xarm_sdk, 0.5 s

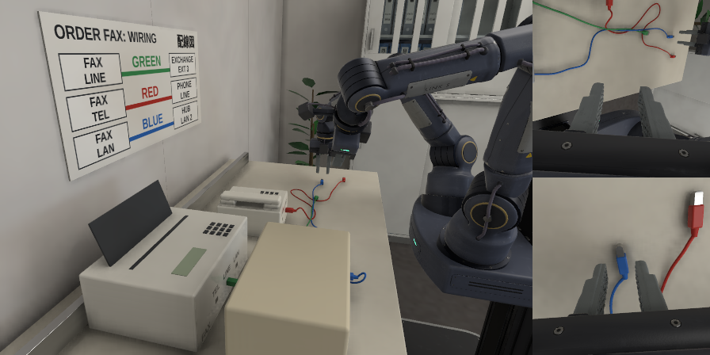R 487 -289 55, 0 0 -100, -100 -2 0, 28. L 408 250 278, 15 -67 -73, 1 -73 68, 35. Base. Camera 373 1021 492, 24 -91 -34, -97 -26 2
right.set_servo_cartesian([486.7, -288.9, 55.0, -180.0, 0.3, -88.8])
right.set_gripper_position(214)
left.set_servo_cartesian([407.8, 249.7, 277.7, 136.9, -6.0, 6.4])
left.set_gripper_position(268)
base.move(0.0, 0.0, 0.0)

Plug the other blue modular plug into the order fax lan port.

right.set_servo_cartesian([486.1, -290.0, 54.6, -179.9, 0.2, -88.8])
left.set_servo_cartesian([400.1, 243.3, 284.2, 134.6, -5.7, 6.5])
base.move(-0.1, 0.0, 0.0)
